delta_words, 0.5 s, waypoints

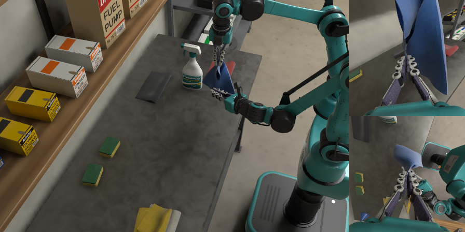R 158 1008 1191, 0 100 0, 95 0 -31, 2. L 149 1163 1167, -56 31 77, 81 0 59, 2. Camera 1399, -2 75 66, 100 2 0

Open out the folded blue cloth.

R right 0 tipaway 0 close 2 L right 0 tipaway 0 close 2
